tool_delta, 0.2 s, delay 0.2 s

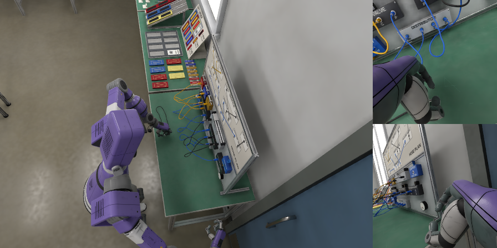R 268 1456 237, -26 50 82, 72 -47 51, 12, tips 18 28 106, 18 66 108, 6 43 74, -10 40 66. L -29 1548 834, 7 98 -20, -97 2 -25, 9, tips 18 -30 106, 18 -64 108, 6 -43 74, -10 -40 66. Base. Camera 1576, 7 85 52, 100 -8 0

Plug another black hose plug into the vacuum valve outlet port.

R500500500500500500501t500500500m500500499r500500499 L457495503500500500500t499500499i500500500m500500500r500500500 B500500500
